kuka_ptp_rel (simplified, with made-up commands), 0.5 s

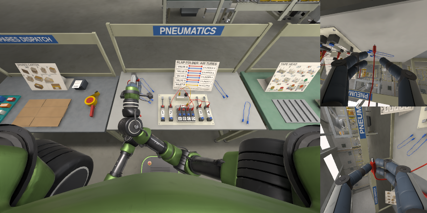R joints -65 10 126 -89 -57 -131, 470 117 543, 95 1 -31, -31 0 -95, 7, tips 0 -13 144, 12 12 146, -12 12 146. L joints -18 -31 117 -55 -56 -47, 425 192 137, 72 -19 -67, 25 97 -1, 26, tips 0 22 145, 12 -21 146, -12 -22 147. Torso joints 798. Base. Head 0 60. Camera 98 2 937, 50 0 -87, 0 -100 0

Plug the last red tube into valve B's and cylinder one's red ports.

R: GRIP(0.0)
L: GRIP(26.8)
